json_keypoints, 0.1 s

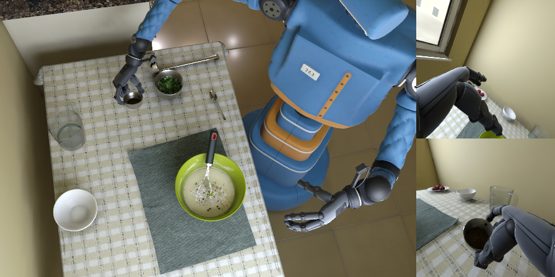R 438 -583 86, 34 48 -81, 90 -41 13, 39, tips 17 7 120, 27 81 115, 6 45 63, -14 43 56. L 574 108 460, 20 -90 -38, -98 -16 -13, 96, tips 17 13 122, 29 -106 124, 6 -107 125, -18 -107 121. Camera 1016 -3 1658, -36 -14 -92, -54 84 8
{"right": {"points": [397.8, -640.6, 183.0, 411.4, -571.1, 81.7, 464.7, -595.5, 89.4], "thumb": [17.0, 7.3, 119.6], "index": [26.9, 81.0, 115.3], "middle": [5.6, 44.9, 63.3], "ring": [-13.6, 42.8, 56.3]}, "left": {"points": [550.0, 216.3, 506.2, 516.8, 98.8, 452.6, 630.4, 117.2, 467.7], "thumb": [16.8, 12.6, 122.0], "index": [29.1, -105.9, 123.5], "middle": [5.6, -106.9, 124.6], "ring": [-18.0, -107.0, 121.0]}}

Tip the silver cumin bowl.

{"right": {"points": [373.0, -623.9, 202.6, 386.6, -561.8, 98.5, 428.1, -573.5, 106.2], "thumb": [18.4, 18.7, 119.1], "index": [26.0, 71.7, 113.4], "middle": [5.6, 45.0, 63.2], "ring": [-13.5, 42.9, 56.2]}, "left": {"points": [550.3, 216.4, 506.0, 517.2, 99.0, 452.5, 630.7, 117.4, 467.5]}}
